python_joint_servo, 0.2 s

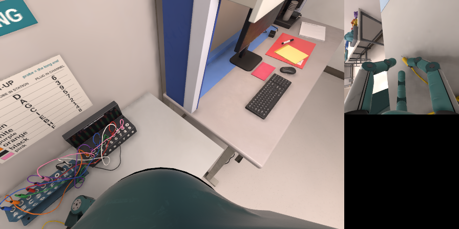R joints -65 10 61 89 -96 71, 9 375 901, -73 25 -64, 60 -21 -77, 29, tips 0 -23 153, 20 12 153, -19 11 153. Torso joints 806. Base. Camera 100 -14 1689, 55 -11 -83, -20 -98 0
arm.servo_j([-1.138, 0.182, 1.060, 1.545, -1.667, 1.245])
arm.gripper.move(0.029)
arm.move_thumb(0.000, -0.023, 0.153)
arm.move_index(0.020, 0.012, 0.153)
arm.move_middle(-0.019, 0.011, 0.153)
torso.move(0.806)
base.move(0.000, 0.000, 0.000)

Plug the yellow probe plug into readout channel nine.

arm.servo_j([-1.170, 0.209, 0.968, 1.552, -1.634, 1.179])
arm.gripper.move(0.030)
arm.move_middle(-0.020, 0.011, 0.153)
